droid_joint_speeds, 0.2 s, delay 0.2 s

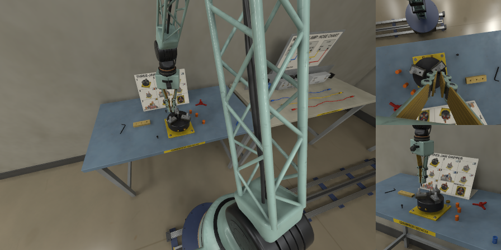R joints -11 29 114 2 38 24, 692 133 210, 0 2 -100, 26 96 2, 11. Torso joints 167. Camera 56 190 745, 65 -17 -74, -26 -97 0

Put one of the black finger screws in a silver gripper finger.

[-0.01, 0.08, 0.04, -0.04, -0.10, -0.02, 1.00, 0.000]
